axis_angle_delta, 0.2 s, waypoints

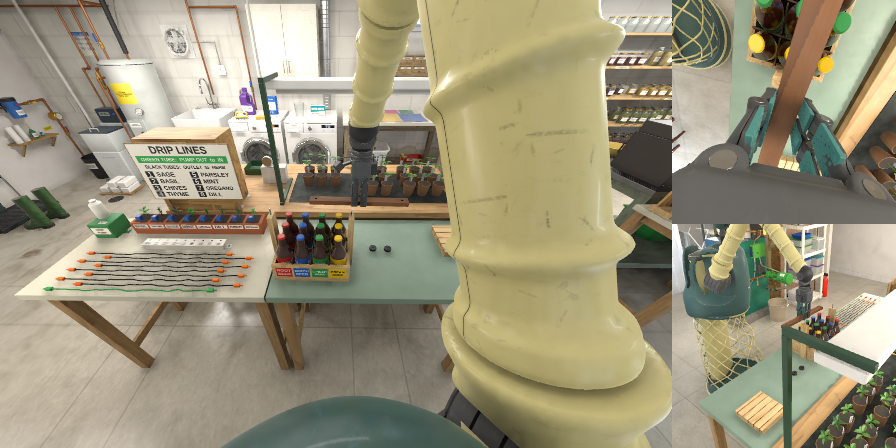R 678 -393 1109, 0 -1 -100, 88 -48 0, 29. Base. Camera 128 -38 1515, 70 -34 -62, -44 -90 0

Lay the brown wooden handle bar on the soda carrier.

position: 4.5 8.8 0.7; rotation: 0.54 -0.08 -0.84 0.6; gripper: 0.0
base: 0.0 0.0 0.0
